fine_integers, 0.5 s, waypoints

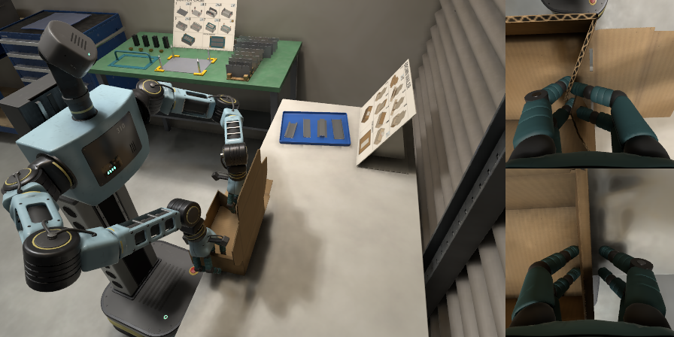R 460 -96 834, 26 3 -97, 10 -100 0, 26, tips 19 -22 131, 19 20 131, -19 20 131, -19 -22 131. L 433 143 833, 0 -1 -100, -10 99 -1, 0, tips 18 -17 115, 19 -31 134, -19 -26 134, -19 -11 112. Base. Camera 816 -522 1687, -33 66 -67, 92 40 -6
46020,-9589,83351,-30956,-1538,-4064,2600,1880,-2182,13147,1857,2039,13062,-1857,2046,13065,-1857,-2195,13126,43335,14339,83302,-1574,31367,-191,0,1812,-1698,11542,1857,-3090,13439,-1857,-2557,13380,-1857,-1080,11236,0,0,0

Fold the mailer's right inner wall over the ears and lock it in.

47867,-9190,83936,-30267,-1909,-6851,2569,1880,-2077,13112,1857,2088,13073,-1857,2097,13076,-1857,-2081,13123,43271,14433,82593,-1489,31487,247,0,1891,-2640,10563,1857,-692,12965,-1857,-594,12911,-1857,-2061,10411,1,-4,3
